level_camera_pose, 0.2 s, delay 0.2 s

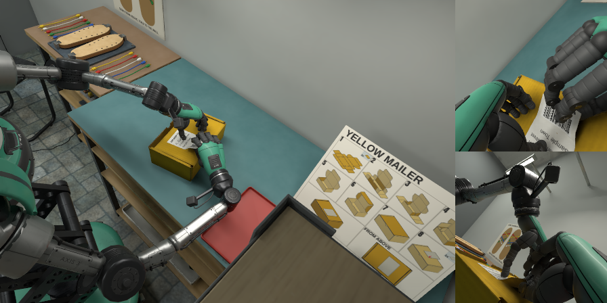R -30 715 616, -38 47 80, -19 -88 43, 18, tips 15 29 124, 21 62 126, 4 62 125, -13 63 121, -28 65 109. L -47 733 683, 3 100 2, -84 3 -55, 50, tips 14 -15 124, 21 -80 125, 4 -80 125, -12 -81 122, -27 -83 110. Base. Camera 826, 7 76 64, 100 -10 0
R492679404462547580481412543018t500500500i500500500m500500500r500500500l500500500 L488683421503600502416503445050t500500500i500500500m500500500r500500500l500500500 B500500500

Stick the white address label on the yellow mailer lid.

R493679404462547580481412543018l500499500 L487687420502600502416503445053t501503501m500501500r500499499
